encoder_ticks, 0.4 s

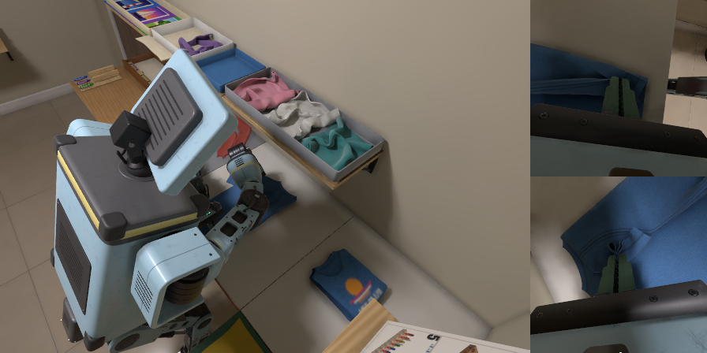R joints 93 -16 -86 49 45 -106 -6, 534 32 802, 17 -49 -86, -91 26 -33, 3. L joints 78 33 -94 131 43 -55 10, 273 -27 798, 1 -62 -79, -100 0 -1, 3. Torso joints 416. Base. Camera 1 -578 1831, 44 49 -75, 77 -64 3
3101,1868,1068,2611,2556,846,1983,3,2932,2425,982,3542,2542,1419,2160,3,416,0,0,2048

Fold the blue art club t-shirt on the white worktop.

3095,1841,1052,2563,2548,855,1969,1,2925,2438,969,3532,2529,1459,2158,1,417,0,0,2048
